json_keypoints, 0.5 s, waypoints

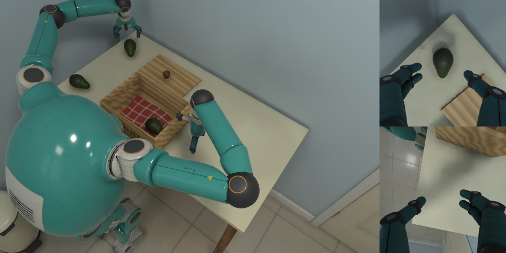R 313 -295 192, 1 0 -100, 94 33 1, 65, tips 0 -42 145, 12 41 146, -12 41 146. L 645 372 120, 20 19 -96, 69 -72 0, 82, tips 0 50 145, 12 -49 146, -12 -49 147. Base. Camera -207 -582 1135, 48 30 -82, 60 -80 6
{"right": {"points": [311.8, -295.3, 312.3, 272.2, -309.3, 192.1, 352.9, -281.3, 192.6], "thumb": [0.0, -41.9, 145.4], "index": [11.5, 40.7, 146.4], "middle": [-11.5, 40.6, 146.4]}, "left": {"points": [620.4, 348.8, 235.0, 679.9, 335.5, 119.8, 609.3, 408.6, 119.8], "thumb": [0.0, 50.2, 145.4], "index": [11.5, -48.6, 146.4], "middle": [-11.5, -48.5, 146.6]}, "base": [0.0, 0.0, 0.000]}

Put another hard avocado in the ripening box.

{"right": {"points": [312.0, -295.8, 312.6, 271.7, -308.9, 192.5, 352.9, -281.7, 192.8], "thumb": [0.0, -42.1, 145.4], "index": [11.5, 41.1, 146.4], "middle": [-11.5, 40.9, 146.4]}, "left": {"points": [623.4, 351.0, 221.0, 686.8, 334.0, 105.8, 608.8, 415.0, 105.8], "thumb": [0.0, 55.2, 145.4], "index": [11.5, -54.6, 146.4], "middle": [-11.5, -54.5, 146.6]}, "base": [0.1, 0.3, -0.001]}
